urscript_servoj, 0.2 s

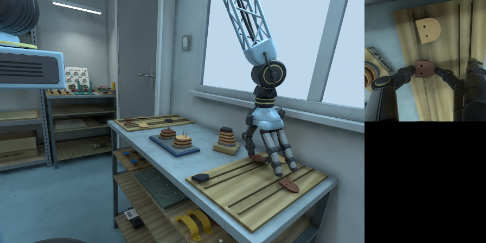R joints 19 54 -7 96 17 26 63, 727 -294 43, 10 -2 -99, -19 -98 0, 46, tips 0 -36 176, 30 107 171, 0 33 178, -30 104 172. Torso joints 554. Base. Camera 134 -631 307, 57 78 -25, 81 -58 7
servoj([0.3308, 0.9454, -0.1292, 1.6675, 0.2965, 0.4476, 1.0950])
rq_move(178)
set_thumb([0.000, -0.036, 0.176])
set_index([0.030, 0.107, 0.171])
set_middle([0.000, 0.033, 0.178])
set_ring([-0.030, 0.104, 0.172])
set_torso([0.554])
set_base([0.000, 0.000, 0.0000])

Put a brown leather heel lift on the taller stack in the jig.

servoj([0.3151, 0.8918, -0.1498, 1.7237, 0.3131, 0.4473, 1.1303])
rq_move(202)
set_thumb([0.000, -0.029, 0.175])
set_index([0.030, 0.108, 0.170])
set_middle([0.000, 0.023, 0.175])
set_ring([-0.030, 0.100, 0.175])
